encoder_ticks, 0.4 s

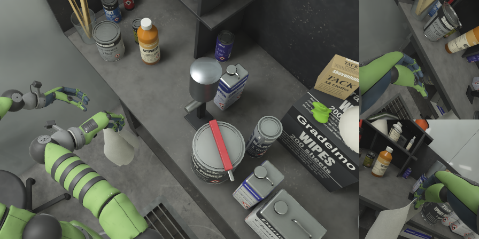R joints -47 63 48 78 -105 99 102, 433 353 209, 43 -7 -90, 90 0 43, 0, tips 13 35 146, 24 45 145, 6 46 144. L joints -46 -41 -90 119 -14 26 34, 408 579 52, 54 -72 -44, -50 -69 52, 41, tips 15 -13 146, 23 -69 144, 6 -68 144. Torso joints 501. Camera 344 -68 1182, 25 29 -92, 77 -64 0
1510,2766,2596,2930,853,3177,3204,0,13,35,146,24,45,145,6,46,144,1521,1581,1018,3401,1893,2338,2431,41,15,-13,146,23,-69,144,6,-68,144,501

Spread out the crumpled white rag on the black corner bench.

1508,2759,2598,2919,856,3179,3189,0,16,50,144,20,33,140,6,41,141,1417,1311,1037,3262,1847,2521,2117,41,15,-12,146,23,-69,144,6,-68,144,501
